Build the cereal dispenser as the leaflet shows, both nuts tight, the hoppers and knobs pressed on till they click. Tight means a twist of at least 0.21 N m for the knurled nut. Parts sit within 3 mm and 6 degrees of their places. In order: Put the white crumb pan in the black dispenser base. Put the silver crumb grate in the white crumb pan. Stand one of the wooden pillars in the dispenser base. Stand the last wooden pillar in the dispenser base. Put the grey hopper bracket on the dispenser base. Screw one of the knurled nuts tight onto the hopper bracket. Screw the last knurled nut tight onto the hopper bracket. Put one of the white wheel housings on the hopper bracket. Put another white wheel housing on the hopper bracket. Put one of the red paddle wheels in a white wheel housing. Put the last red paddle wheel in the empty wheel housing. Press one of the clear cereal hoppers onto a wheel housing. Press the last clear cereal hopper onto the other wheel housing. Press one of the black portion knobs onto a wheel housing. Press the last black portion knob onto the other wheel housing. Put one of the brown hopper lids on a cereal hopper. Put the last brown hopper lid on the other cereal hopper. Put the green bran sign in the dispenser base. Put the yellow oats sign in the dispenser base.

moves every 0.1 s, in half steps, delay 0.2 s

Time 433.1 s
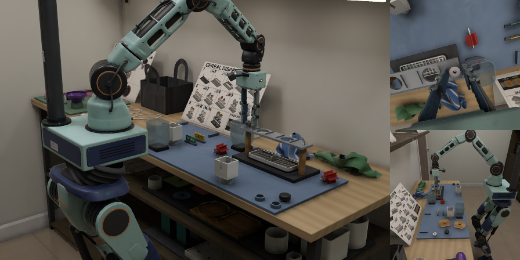C517 R553624687500600500435500576038e500510631

R500500500500500500478
hold
hold
hold
hold
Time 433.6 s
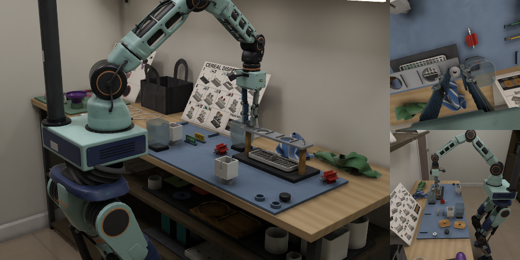C517 R553624687500600500435500576027e500510631

hold
R500500500500516500500e503502497
R500500500500534500500e505504496
R500500500500552500500
R500502500500568500500
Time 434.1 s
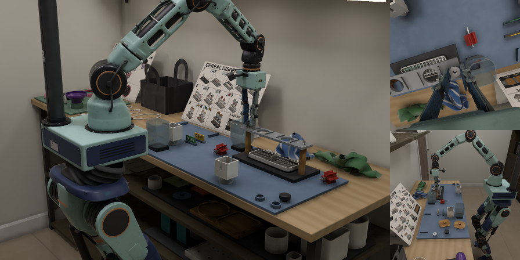C517 R553624687500600500442500581027e501510631

R499502498500586500500
R499502498500598500500
R499502498498606501500
R499502498498608501500
R497502499498604501500
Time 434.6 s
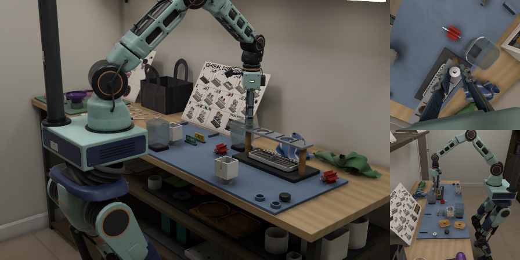C517 R553624686500600501514499599027e498509634

R497502499498608501500
R497502499498606501500
R497502499498604501500
R498502501498606501500
R498502501498606501500
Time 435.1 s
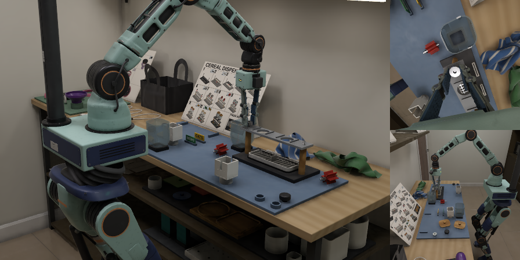C517 R553624686500600501590500543027e493507641

R498502501500608500500
R498502501500606500500
R498502501500608500500
R498502501500604500500
R499502503500604500500
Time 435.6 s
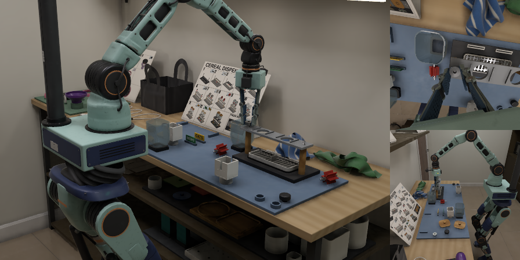C517 R553624686501600500585500447027e489507648

R499502503501606502500
R499502503500606500500
R499502503500604500500
R499502503500608500500
R499502503500606500500
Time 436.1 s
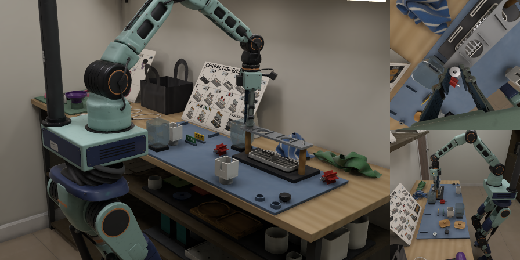C517 R552624686500600500502500400027e484508655

R499502503500606500500
R501502502500608500500
R501502502500606500500
R501502502500604500500
R501502502500606500500
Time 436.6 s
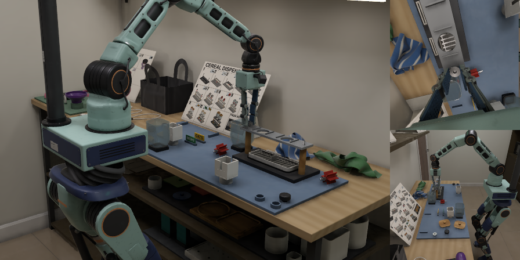C517 R553624687500600500417500445027e480510662

R501502502500606500500e482518536
R501502502500592500500
R500502500500580500500
R500502500500558500500
R500502500498540501500
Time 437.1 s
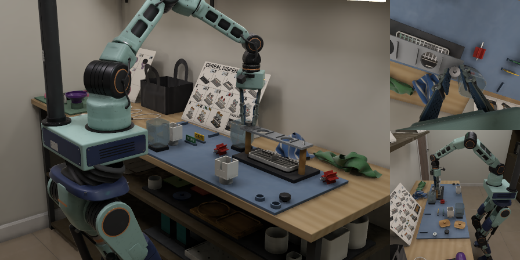C517 R553624687500600500406500534027e476514670

R500502500498522501500
R498502501500508500500
hold
hold
R500502500500500500514
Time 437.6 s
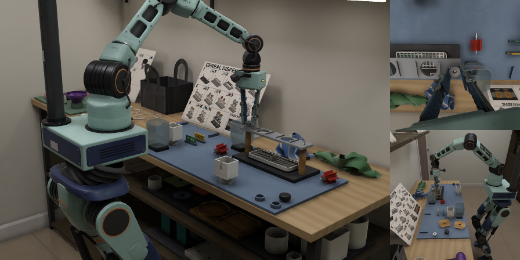C517 R553624687500600500418500557027e475516672

R500502500500500500511
hold
hold
hold
hold
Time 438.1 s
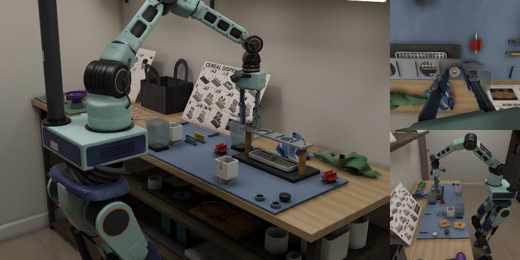C517 R553625687500600500418500557038e475516672

R501498502500484500500
R499498503500466500500
R498500501500448500500
R499500498500432500500
R499500498500412500500
R500500500500400500500
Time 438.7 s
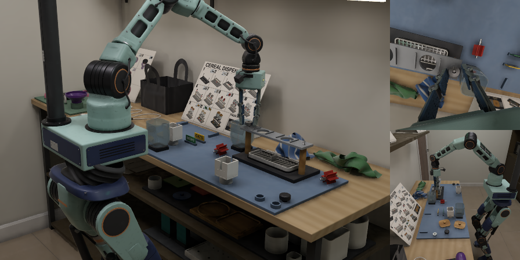C517 R552625687500600500405500531038e476515670

R500500500500396500500
R499498498500396500500
R498500496500396500500
R500500500500394500500
R500500500500394500500
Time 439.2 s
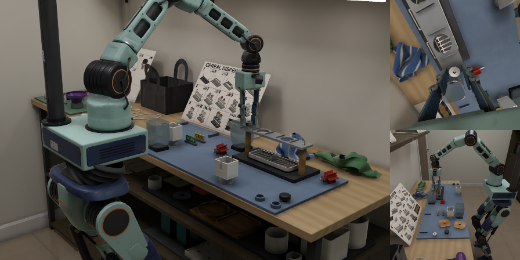C517 R552624687500600500420500441038e480511663

R500500500501396502500
R499500498501394502500
R500500500500394500500
R500500500500396500500
R500500500500394500500
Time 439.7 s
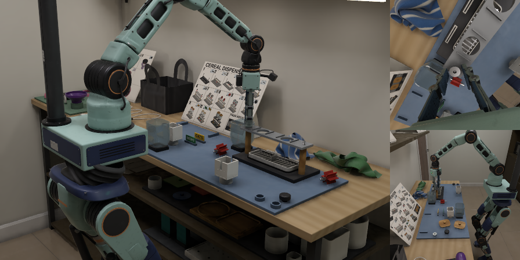C517 R552625686500600500506500400038e484508655

R502500499500394500500e511498478
R499500498500392500500
R500500500500394500500
R502498499500396500500
R502500499500392500500
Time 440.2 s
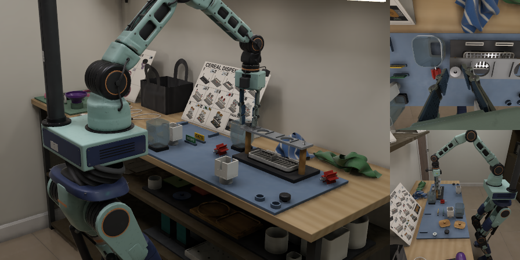C517 R552625686500600500587500451038e488507649

R502500499500394500500
R501500502500392500500
R501500502500394500500
R501502502500396500500
R500502500500394500500
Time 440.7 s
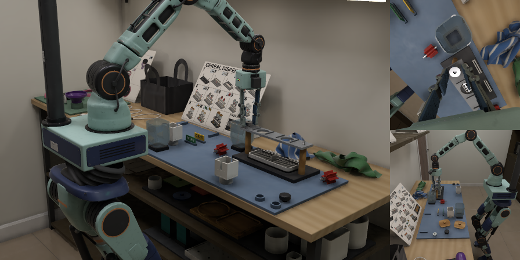C517 R553624687500600500588500547038e493507642

R500500500500394500500
R500500500500394500500
R503500501500396500500
R500500500500396500500
R500500500500408500500
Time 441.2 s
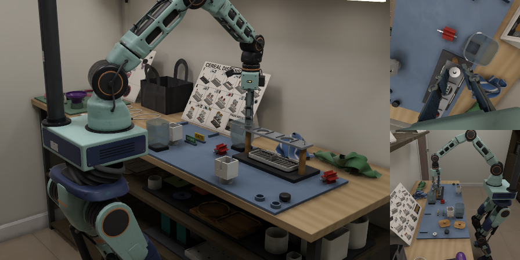C517 R553625687500600500509500600038e498509635

R498500501500420500500
R500500500501440502500
R500500500501458502500
R500500500500478500500
hold
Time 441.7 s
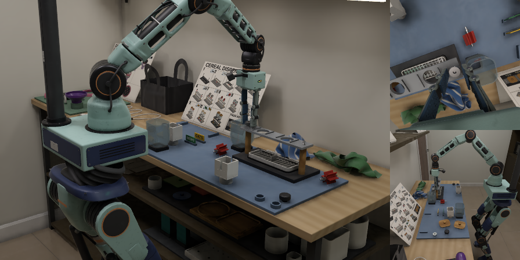C517 R553624687500600500440500580038e502511629

hold
hold
R500500500500502500478
hold
R500500500500500500500
hold
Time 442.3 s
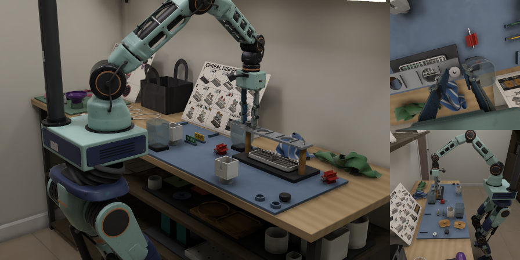C517 R553624687500600500435500576036e502512629

hold
hold
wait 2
R500500500500516500500
R500500500500534500500
R500500500500552500500
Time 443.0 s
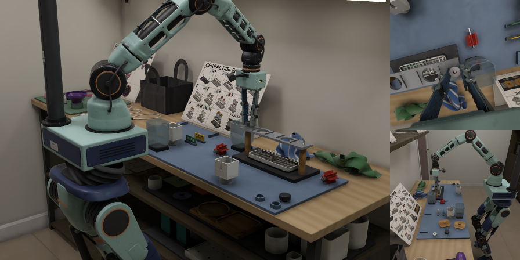C517 R553625687500600500435500576027e502512629

R500500500500568500500
R500500500500586500500
R499500498500600500500
R499500498500606500500
R499500498500606500500
